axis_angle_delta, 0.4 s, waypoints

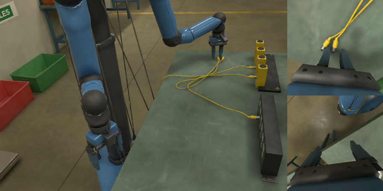R 338 -383 890, 0 0 -100, 0 100 0, 94. L 212 602 820, 0 0 -100, -74 -67 0, 32. Base. Camera 885 -717 1530, -59 58 -55, 74 66 -10

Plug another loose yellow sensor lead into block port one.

right position: 0.0 0.0 -0.1
left position: 0.8 -0.9 -0.8; rotation: 0.21 -0.02 -0.98 1.5
base: 0.0 0.0 0.0
